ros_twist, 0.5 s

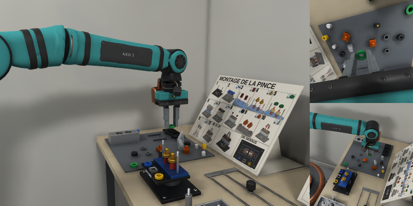R 736 63 112, 0 1 -100, -99 17 0, 24. Camera 221 -653 364, 52 83 -19, 85 -53 -1

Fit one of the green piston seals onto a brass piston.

twist: {linear: {x: -0.148, y: -0.185, z: 0.052}, angular: {x: 0.00, y: 0.00, z: 0.00}}
gripper: {position: 0.000}
